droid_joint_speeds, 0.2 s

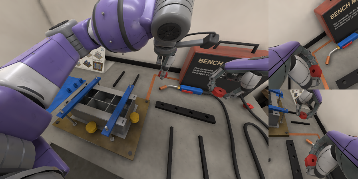R joints 107 46 -55 110 88 -80 3, 500 -93 215, 0 0 -100, 53 85 0, 28, tips 15 25 124, 23 68 125, 6 68 125, -10 42 56. L joints 123 39 -74 122 63 -104 86, 498 101 216, 0 0 -100, -98 -20 0, 28, tips 14 -25 124, 24 -67 125, 6 -68 126, -10 -43 56. Torso joints 377. Base. Camera 172 42 436, 60 36 -71, 52 -85 0

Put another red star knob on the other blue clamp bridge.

[0.00, 0.00, 0.00, 0.00, 0.00, 0.00, 0.00, 0.87, 0.000, 0.000, 0.000, 0.000, 0.000, 0.000, 0.000, 0.000, 0.000, 0.000, 0.000, 0.000, 0.00, 0.00, 0.00, 0.00, 0.00, 0.00, 0.00, 0.86, 0.000, 0.000, 0.000, 0.000, 0.000, 0.000, 0.000, 0.000, 0.000, 0.000, 0.000, 0.000, 0.000, -0.038, 0.175, 0.14]
